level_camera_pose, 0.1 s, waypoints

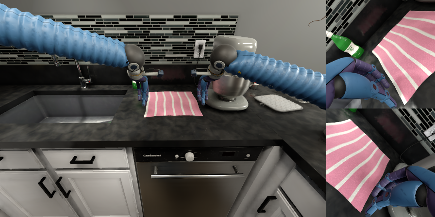R 190 311 592, 0 100 -4, -2 4 100, 23, tips 15 23 144, 23 61 142, 6 61 142, -10 62 137. L -91 311 586, 0 100 -4, 0 -4 -100, 24, tips 15 -21 145, 23 -60 142, 6 -61 142, -10 -62 137. Camera 1313, 0 52 86, 100 0 0
R548578398500600496498504600023t500500500i500500500m500500500r500500500 L477578396500600496500496400024t500500500i500500500m500500500r500500500

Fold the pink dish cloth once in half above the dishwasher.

R547577398500600496498504600022t500499500m500499500 L479578395500600496502496400024i500499500
